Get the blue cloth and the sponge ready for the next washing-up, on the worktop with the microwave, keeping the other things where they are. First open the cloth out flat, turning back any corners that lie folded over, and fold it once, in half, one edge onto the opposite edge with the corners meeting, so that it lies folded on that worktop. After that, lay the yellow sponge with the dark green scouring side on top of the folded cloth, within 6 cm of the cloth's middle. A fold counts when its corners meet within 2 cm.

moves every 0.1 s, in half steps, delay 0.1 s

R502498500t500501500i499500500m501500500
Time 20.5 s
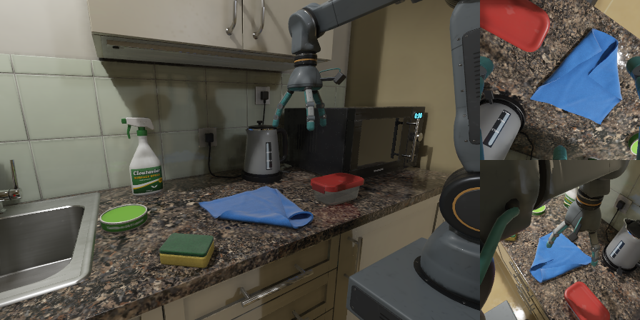C513 R545512416500600500412500452142t500418647i571541647m429541647e601446361

R500502500500498500500t500512500i490494500m510494500
R496508500500496500500
R490518500500490500500t500511499i491495499m509495499
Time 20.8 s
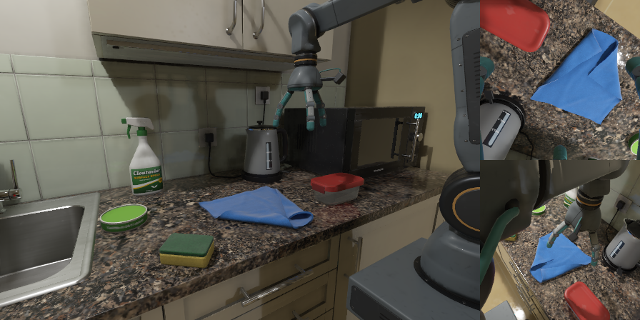C513 R545512416500600500413500451129t500428647i563536647m437536647e601446361

R484528498500486500500t500507499i491495499m509495499
R478540497500480500500t500506500i490495500m510495500
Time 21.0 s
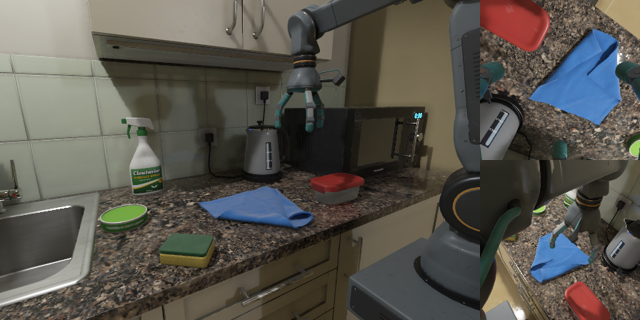C513 R544515416500600500414500448119t500432646i558534647m442534647e600446361

R474548495500476500500t500505500i490494500m510494500
R470554495500472500500t500506500i489494500m511494500
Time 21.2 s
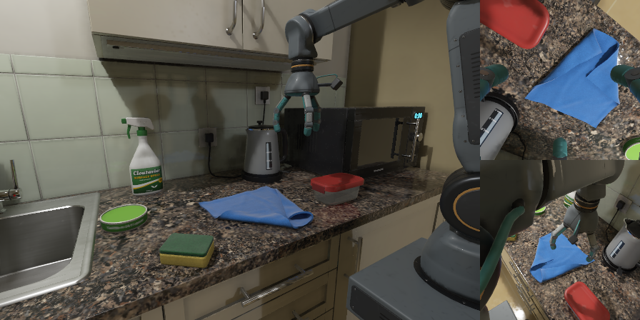C513 R542517415500600500417500444110t500435647i553531647m447531647e598447362

R468556495500472502500t500507500i490494500m510494500
R468558495500470502500t500508500i490494500m510494500
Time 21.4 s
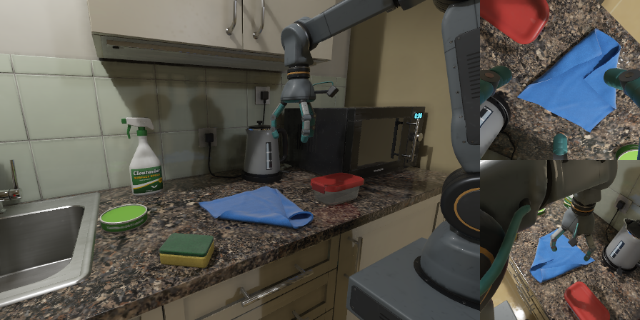C513 R539522415500600500422500438098t500439646i547528647m453528647e596447363

R468560497500470500500t500508500i490494500m510494500
R468560497500470500500t500508500i490494500m510494500
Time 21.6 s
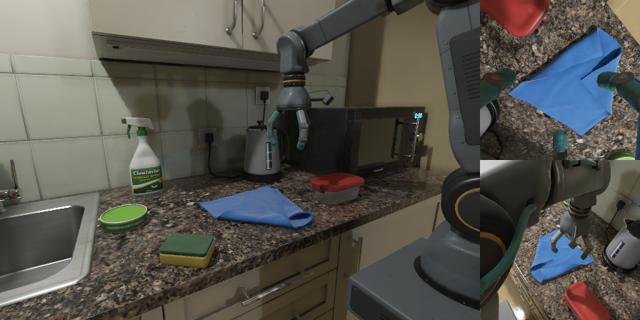C513 R536527415500600500428500431086t500444647i542524647m458524647e594448365

R466560495500470500500t500509500i496497500m504497500
R466558495500470502500t500510500i496497500m504497500
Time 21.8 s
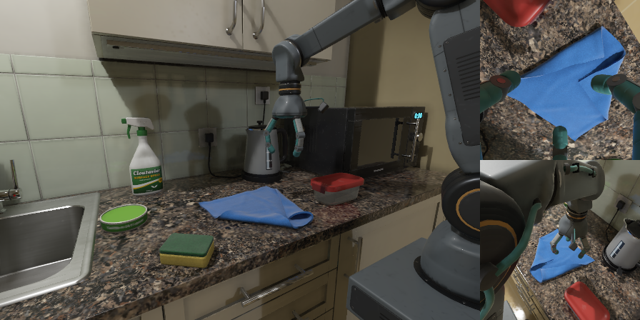C513 R533533414501600500434500425074t500449646i536521647m464521647e591449367

R468558495500470502500t500512500
R468558495500470502500t500503500i493496499m507496499
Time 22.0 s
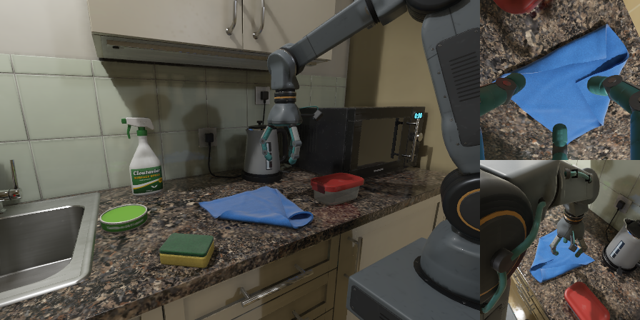C513 R530539414500600500443500418065t500457647i534519647m466519647e588450368

R468558495500470500500t500512497i481490494m519490494
R468560495500470500500t500504499i495498499m505498499
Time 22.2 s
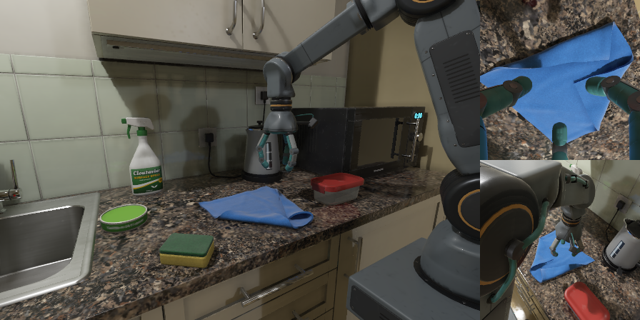C513 R528543413500600500449500414059t500459647i531518646m469518646e585451370

R468560495500472502500t500502500i505503501m495503501
R472556495500472502500
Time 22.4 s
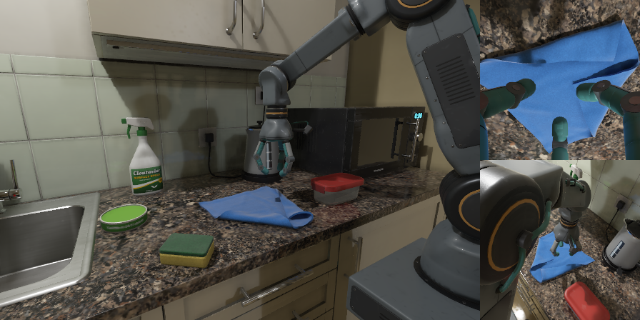C513 R524549413500600500458500409048t500464645i526515645m474515645e581452372

R476550495500474502500
R482544493500480500500
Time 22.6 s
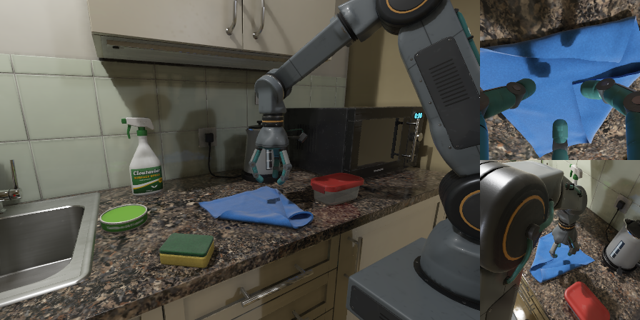C513 R522554413500600500466500406058t500462646i532518646m468518646e578454373

R486540492500486500500
R490538492
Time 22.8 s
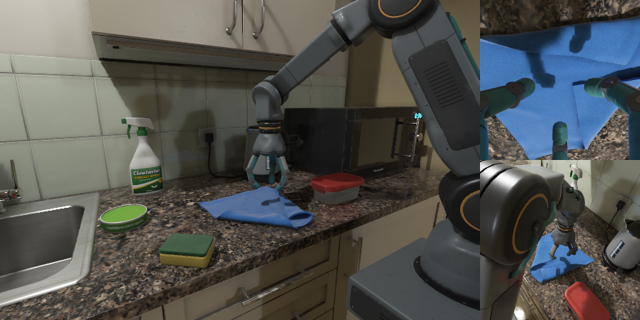C513 R520558412500600500470500404060t500462646i533519646m467519646e576455374

R492536492
R494532492
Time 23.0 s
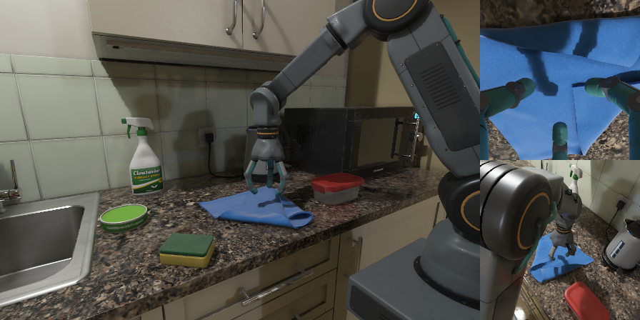C513 R519560411501600500472500404060t500462646i533519646m467519646e574456375

R496526492
R500518494
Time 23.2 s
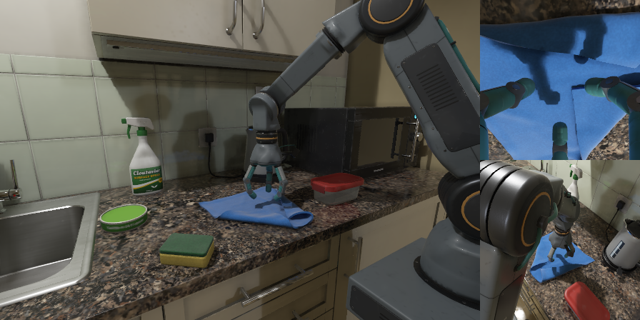C513 R519563411500600500472500404060t500462646i533519646m467519646e573456375

R502510496
hold
